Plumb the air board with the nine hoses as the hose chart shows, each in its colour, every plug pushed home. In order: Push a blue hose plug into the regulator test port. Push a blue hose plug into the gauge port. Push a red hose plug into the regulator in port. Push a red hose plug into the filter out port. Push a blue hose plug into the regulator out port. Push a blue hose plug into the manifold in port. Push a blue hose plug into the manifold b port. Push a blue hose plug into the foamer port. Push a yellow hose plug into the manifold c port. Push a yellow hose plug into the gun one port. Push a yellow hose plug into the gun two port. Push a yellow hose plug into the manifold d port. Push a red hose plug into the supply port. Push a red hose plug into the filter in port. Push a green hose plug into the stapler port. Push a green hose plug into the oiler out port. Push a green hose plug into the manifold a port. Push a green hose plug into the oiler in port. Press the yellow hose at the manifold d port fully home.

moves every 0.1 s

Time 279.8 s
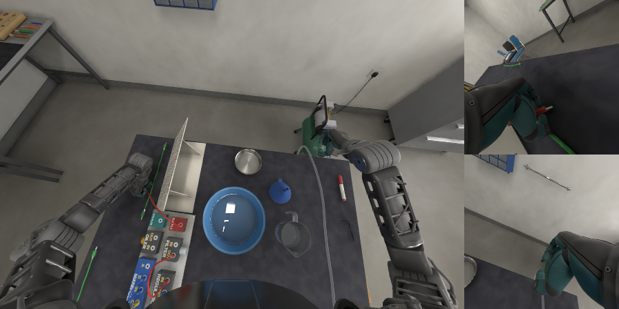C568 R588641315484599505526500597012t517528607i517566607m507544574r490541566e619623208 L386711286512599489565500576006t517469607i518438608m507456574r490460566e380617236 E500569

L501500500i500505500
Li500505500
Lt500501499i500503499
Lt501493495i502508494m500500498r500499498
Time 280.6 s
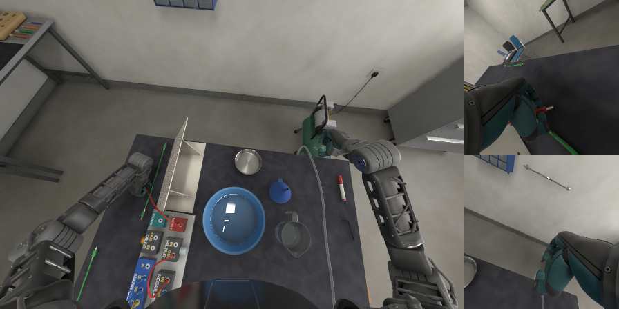C568 R588641315484599505526500597012t517528607i517566607m507544574r490541566e619623208 L386710286512599490565500576002t518466606i519442608m507456571r490460563e379617235 E500569

L501482501i503517489m500500497
L501481500m500500497r500500497
L500484499
L499490499500500500500m500500497r500499497
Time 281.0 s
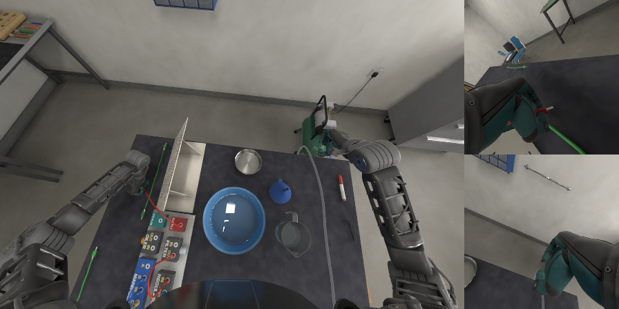C568 R588641315484599505526500597012t517528607i517566607m507544574r490541566e619623208 L386702286511599490565500576002t518466606i518442608m507456567r490460559e376614234 E500569

hold
Lm500500497r500499498
hold
L501500499
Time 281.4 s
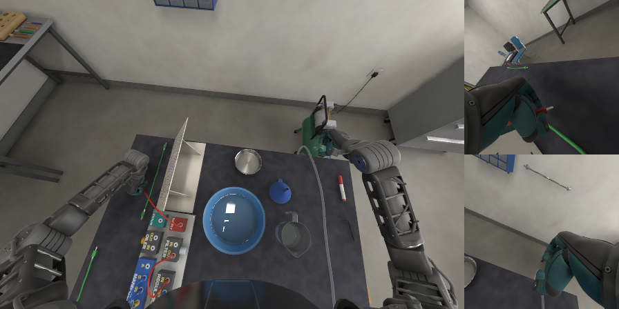C568 R588641315484599505526500597012t517528607i517566607m507544574r490541566e619623208 L386702286511599490565500576002t518466606i518442608m507456564r490458557e376613234 E500569

L503497494500499500500m500499499r500499499
L505495487500498500500
L509493478499497498500
L514492469497496496500
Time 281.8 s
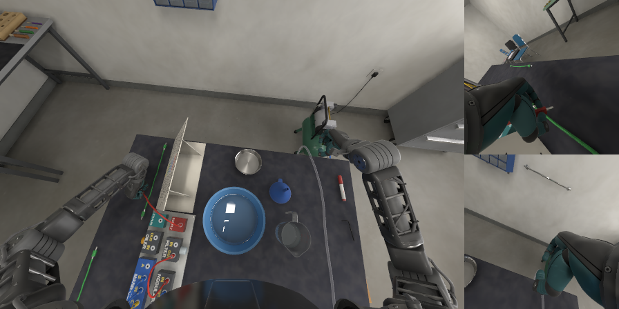C568 R588641315484599505526500597012t517528607i517566607m507544574r490541566e619623208 L389699280513599489563500578002t518466606i518442608m507455563r490458556e373611231 E500569

L519492459494494492500
L521492452492493489500
L523492451491493487500e487487477
L525491452491493486500e489487478
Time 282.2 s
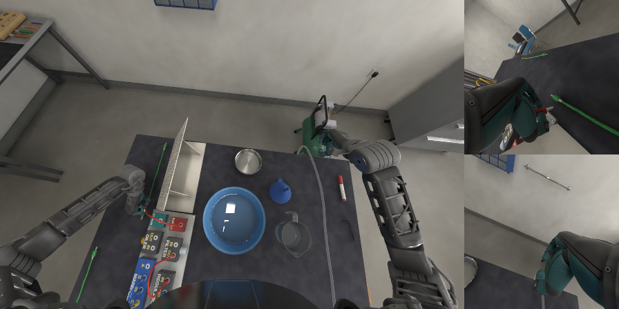C568 R588641315484599504526500597012t517528607i517566607m507544574r490541566e619623208 L398696260529594481555500583002t518466606i518442608m507455563r490458556e368606222 E500569

L528493453491493485500
L529494453491492485500
L530495454491492484500
L531493456491491483500
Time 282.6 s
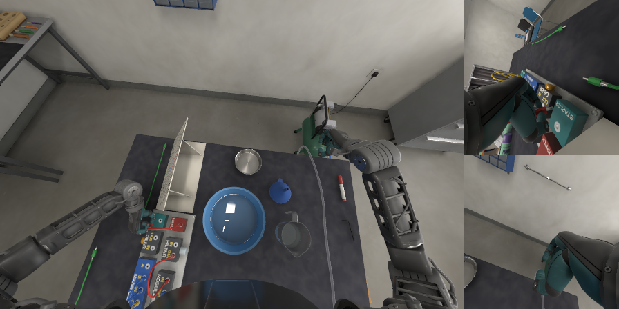C568 R588641315484599505526500597012t517528607i517566607m507544574r490541566e619623208 L411693241550583474546500589002t518466606i518442608m507455563r490458556e364600215 E500569

L533493459492491482500
L535493462492491482500
L538496467493490482500
L539498474494490483500
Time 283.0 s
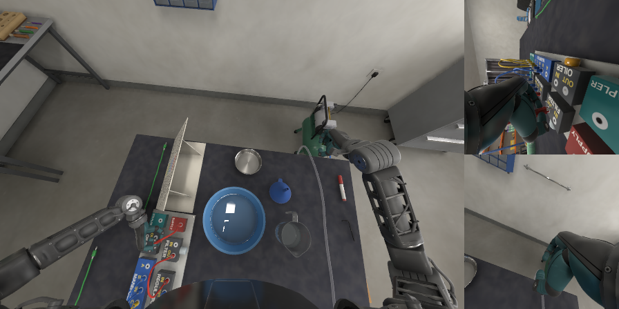C568 R588641315484599504526500597012t517528607i517566607m507544574r490541566e619623208 L424690227569567474535500594002t518466606i518442608m507455563r490458556e362596210 E500569

L536502482495491485500
L531505489496493488500
L523507494498496493500
L515507497
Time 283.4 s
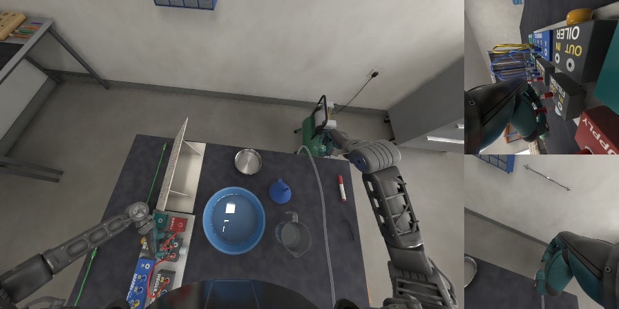C568 R588641315484599504526500597012t517528607i517566607m507544574r490541566e619623208 L438691221582553478525500597002t518466606i518442608m507455563r490458556e365602207 E500569

L507505499
hold
hold
hold
hold
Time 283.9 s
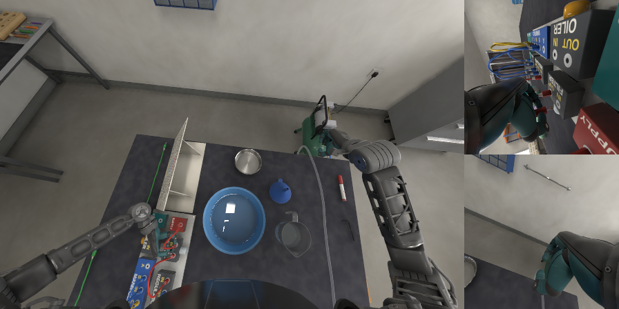C568 R588641315484599505526500597012t517528607i517566607m507544574r490541566e619623208 L439692221582553478525500597002t518466606i518442608m507455563r490458556e366604206 E500569

L497505501
L494509501t501483489r500499500
L494508500
L498505500
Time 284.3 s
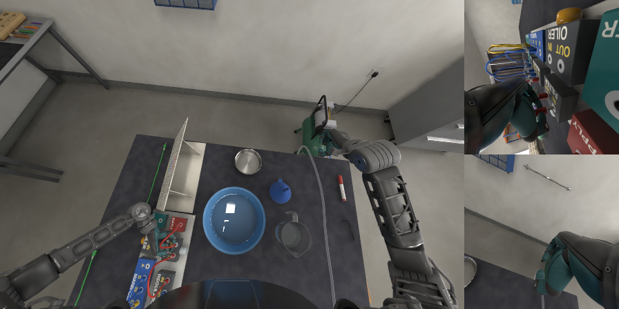C568 R588641315484599505526500597012t517528607i517566607m507544574r490541566e619623208 L437695222582553478525500597002t518466606i518442608m507455563r490457556e366605206 E500569

L499504499
L500504499
L499504498
L499504498
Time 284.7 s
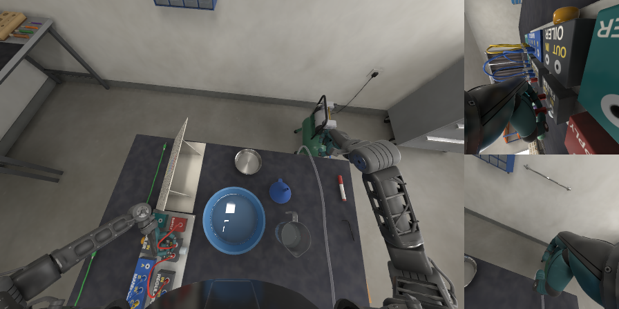C568 R588641315484599505526500597012t517528607i517566607m507544574r490541566e619623208 L437696221582553478525500597002t517466606i518442608m507455563r490457556e367606206 E500569

Lt503481489i504519488
hold
L499501499
hold
hold
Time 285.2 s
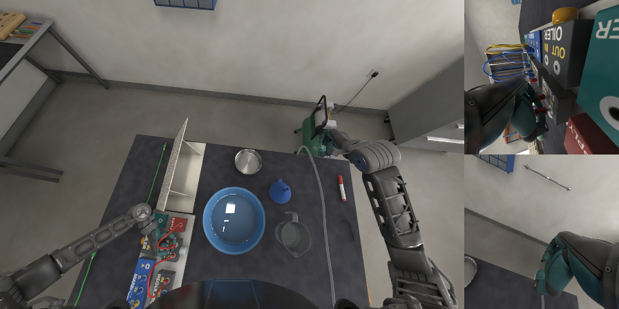C568 R588641315484599505526500597012t517528607i517566607m507544574r490541566e619623208 L437696221582553478525500597002t517466606i518442609m507455563r490457556e367606206 E500569

L500502499
L500504499
L500508499
L499510499
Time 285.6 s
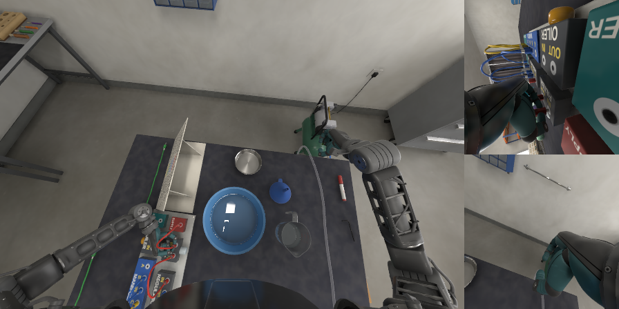C568 R588641315484599505526500597012t517528607i517566607m507544574r490541566e619623208 L437698221582553478526500597002t516466606i518442609m507455563r490457556e368607206 E500569

L499510500
L499511499
L499509499
hold
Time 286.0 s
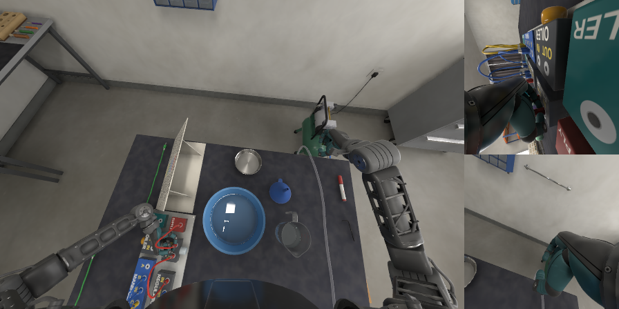C568 R588641315484599505526500597012t517528607i517566607m507544574r490541566e619623208 L437700221582553478526500597002t515466606i518442609m507455563r490457556e369609206 E500569

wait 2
L500501499
L500499499
L500498500
L500499500
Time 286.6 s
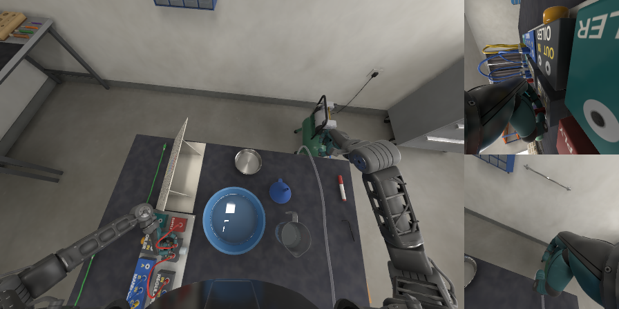C568 R588641315484599505526500597012t517528607i517566607m507544574r490541566e619623208 L438699221582553478526500597002t516466606i519442609m507455563r490457556e368608206 E500569

hold
hold
Lt504483491i504517489m500500501r500501500
Lt503491495i502508494m500501505r500502504
Lt502501500i500498498m500502508r500501506
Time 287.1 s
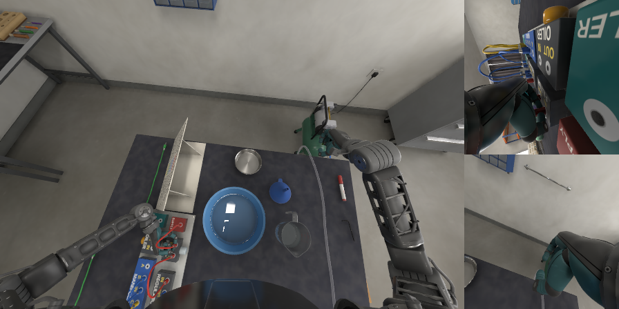C568 R588641315484599505526500597012t517528607i517566607m507544574r490541566e619623208 L438699221582553478526500597002t517466606i519442609m507456566r490458558e368609206 E500569

Lt501504502i499494499m499500506r500502508
Lt501505502i499494500m499500506r500502508
Lt501504501i499495500m500500502r500501507
Lt500501499i499496500m500500502r500500506
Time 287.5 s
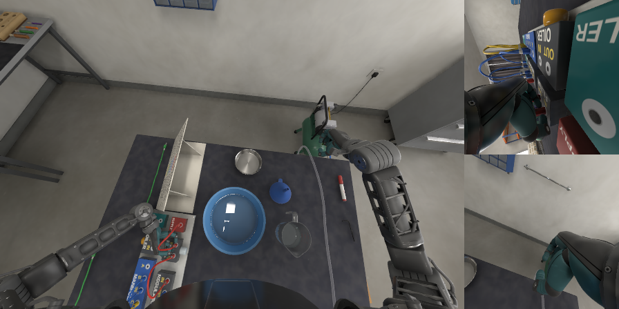C568 R588641315484599505526500597012t517528607i517566607m507544574r490541566e619623208 L437699222582553478526500597009t518471608i518437607m506456572r490460566e368609206 E500569

Lm500500502
Li499497500
hold
Li499498501r500499501
hold
Li499499501r500499500
L499498498
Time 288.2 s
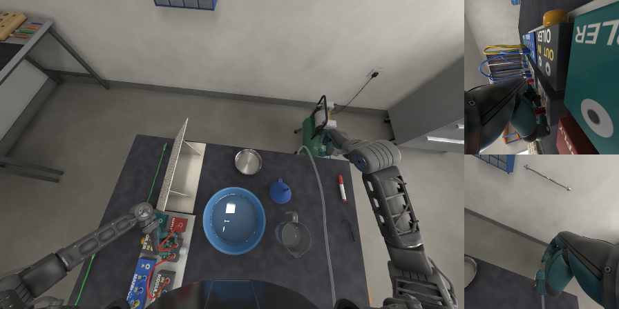C568 R588641315484599505526500597012t517528607i517566607m507544574r490541566e619623208 L437699222582553478526500597009t517470606i518435607m506456574r490460568e368609206 E500569

L493495499
L483489502500499501500i500500501r500500499
L472484507501499503500i500502500
L464484512503500510500
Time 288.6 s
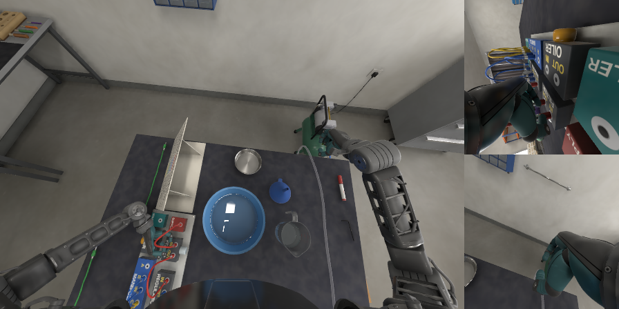C568 R588641315484599505526500597012t517528607i517566607m507544574r490541566e619623208 L431695223581555479525500597009t517470606i517435608m506456574r490459567e365602207 E500569

L460489516505501520500
L462495518506500527500
L465500518507500530500
L468503517508500532500
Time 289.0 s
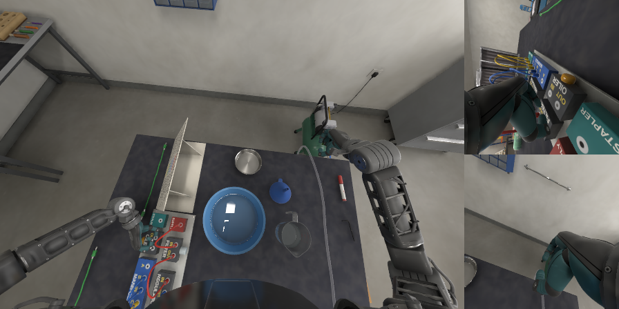C568 R588641315484599505526500597012t517528607i517566607m507544574r490541566e619623208 L414694230558580484525500597009t517470606i518436608m506456574r490460567e360590211 E500569

L470505518508500532500
L470506519508500532500
L471506519508500532500
L472505520508500532500
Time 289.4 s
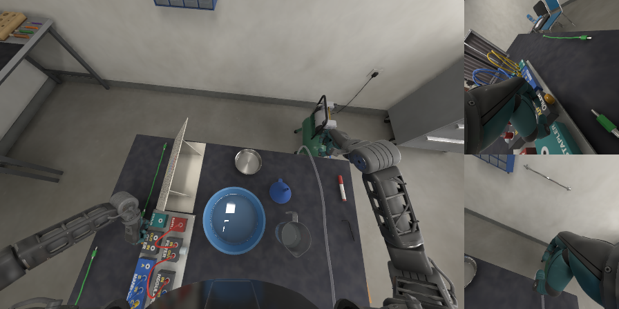C568 R588641315484599505526500597012t517528607i517566607m507544574r490541566e619623208 L400696238517598495525500597009t517470606i518436608m506456574r490460567e360591212 E500569

L473506521508500532500
L475507522507497531500
L477506522506492530500
L480505522504485527500
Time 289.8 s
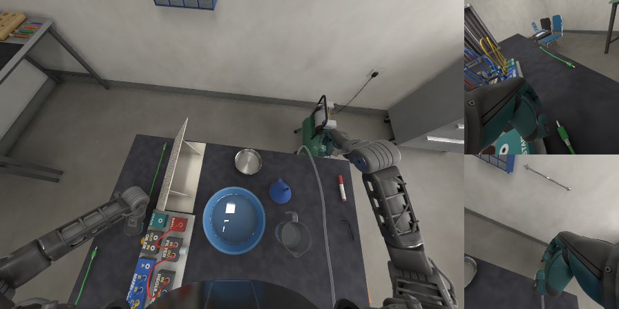C568 R588641315484599504526500597012t517528607i517566607m507544574r490541566e619623208 L390699246480598505522500597009t517470606i518436608m506456574r490460567e364601214 E500569

L484505521502478524500e521536508
L489505519500473517500e520531511
L493504517499469510500e513517516
L495501516499468504500e507507518
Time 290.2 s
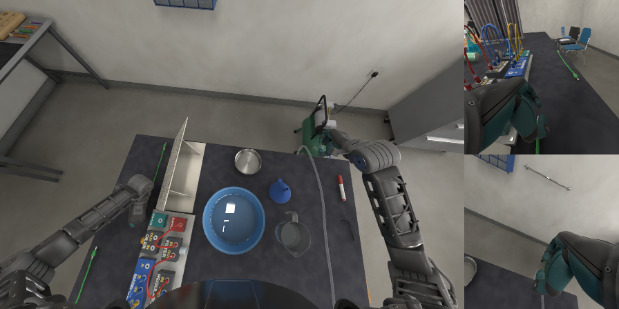C568 R588641315484599504526500597012t517528607i517566607m507544574r490541566e619623208 L383700255452587492484500599009t517470606i518436608m506456574r490460567e371613219 E500569

L497500515500467501500e503501516
L500500513500466500500e503501511
L501499512500466500500
L502499511500467500500
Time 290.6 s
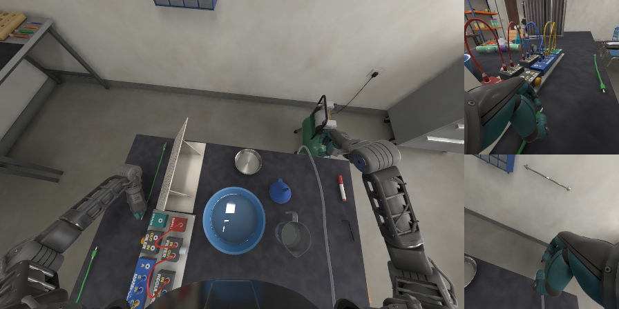C568 R588641315484599505526500597012t517528607i517566607m507544574r490541566e619623208 L382700260460586470440500580009t517470606i518436608m506457574r490460567e373614224 E500569

L504500509501467500500
L505501507501467500500
L506501506500467500500
L506502506500470500500
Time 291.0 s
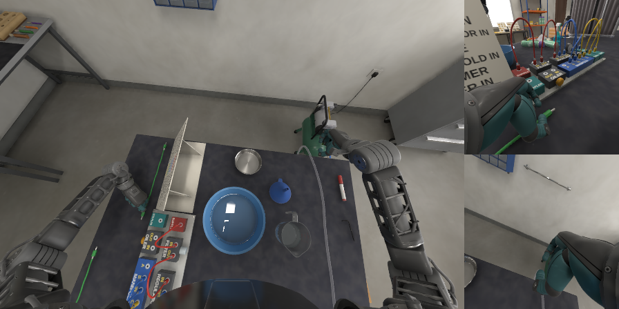C568 R588641315484599505526500597012t517528607i517566607m507544574r490541566e619623208 L385700263477586455410500545009t517470606i518436608m506457574r490460567e374615223 E500569

L505503505500475500500
L504505502500482500500
L503507501501488500500
L502506501501494500500
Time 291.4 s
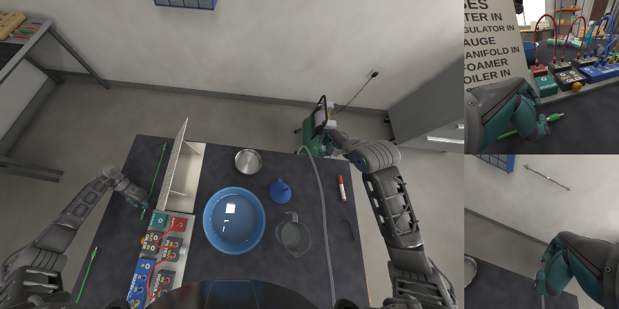C568 R588641315484599505526500597012t517528607i517566607m507544574r490541566e619623208 L387702264491586450402500518009t517470606i518436608m506457574r490460567e374616221 E500569

hold
L500501500
L500501500500500500500
hold
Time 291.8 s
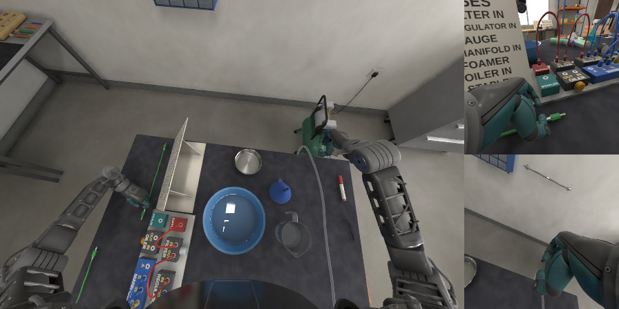C568 R588641315484599505526500597012t517528607i517566607m507544574r490541566e619623208 L388703264492587451401500516009t517470606i518436608m506457574r490460567e375616221 E500569

L500500500
L499501498t500502500i500498500
L499505494
L499508490
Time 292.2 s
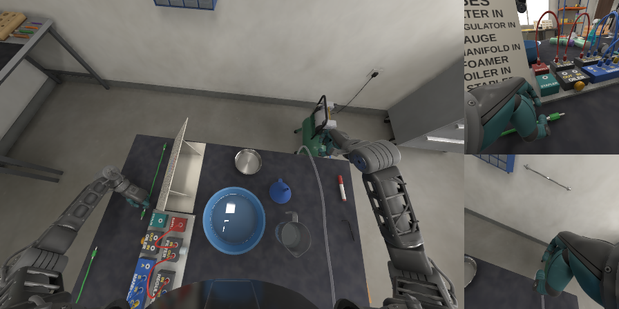C568 R588641315484599505526500597012t517528607i517566607m507544574r490541566e619623208 L388703263492587451401500516010t517471606i518435608m506456574r490460567e375616220 E500569

L498511487
L497513487
L497515487501501499500
L498515488
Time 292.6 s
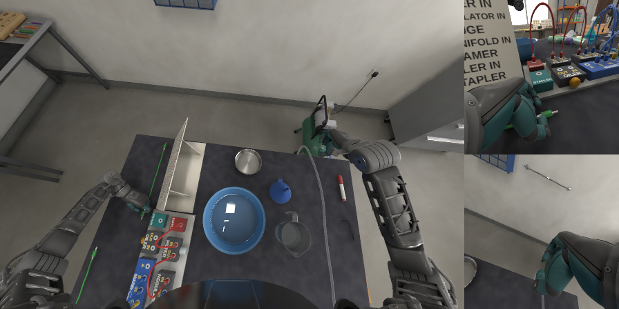C568 R588641315484599505526500597012t517528607i517566607m507544574r490541566e619623208 L386709258492587451401500516011t517472606i518434608m506456574r490460567e375617218 E500569

L500514491
L501511495
L501508498
L500505499
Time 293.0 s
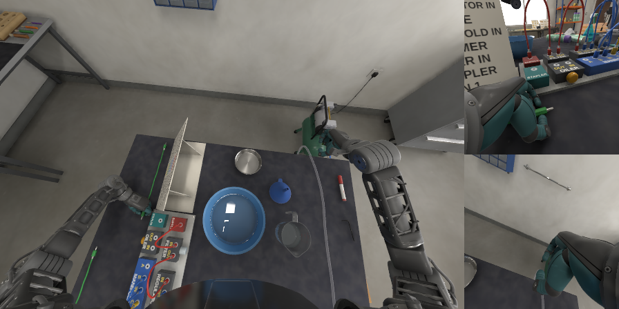C568 R588641315484599505526500597012t517528607i517566607m507544574r490541566e619623208 L387714255492587451401501517011t517472606i518434608m506456574r490460567e376619218 E500569

hold
hold
L500501499t500496500i500504500
L500502499t501493498i501507497m500500499r500500498
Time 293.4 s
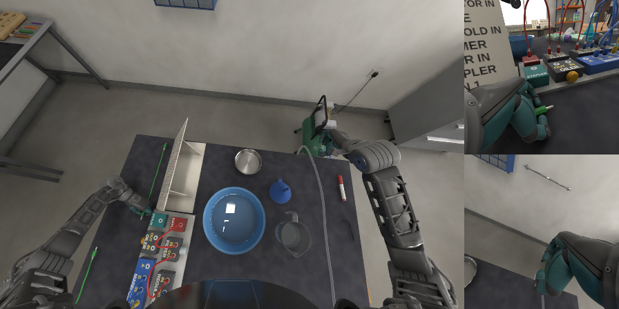C568 R588641315484599505526500597012t517528607i517566607m507544574r490541566e619623208 L387714255492587451401500517011t517471606i518435608m506456574r490460566e377619218 E500569

L500502500t501486494i502513493m500500497r500500497
Lt502483491i503516490m500500497r500500497
Lt501488494i502511495m500500497r500500497
Lt500493497i501506498m500500497r500500497
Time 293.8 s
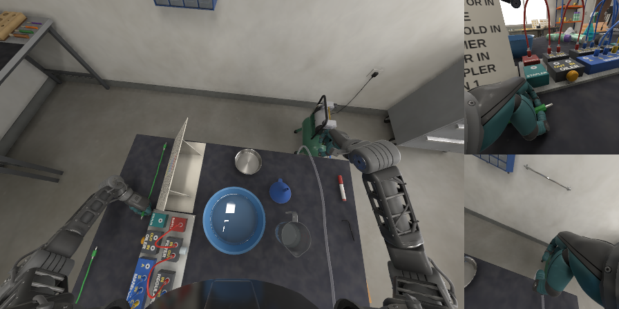C568 R588641315484599504526500597012t517528607i517566607m507544574r490541566e619623208 L386714255492587451401500517001t518464604i519441605m506456570r490459563e377619218 E500569

Lt500496499i501504500m500500497r500500497
Lt500499500i500502500m500500497r500500497
Lt500499501i500501501m500500497r500500497
Lt500499500r500499498
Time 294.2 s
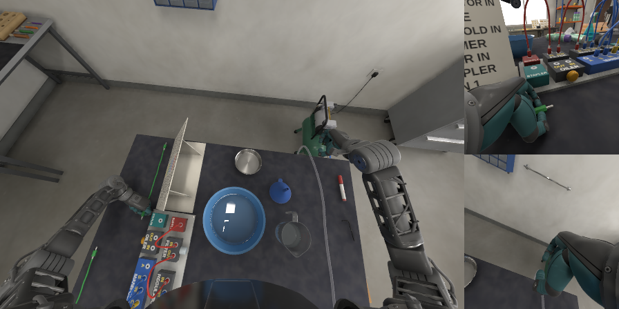C568 R588641315484599505526500597012t517528607i517566607m507544574r490541566e619623208 L387714255492587451401500517002t518465605i518440607m506456566r490459559e377619218 E500569

Lm500499500r500499500
Lm500500502
hold
Lt500497499i500503499m500501503r500500502
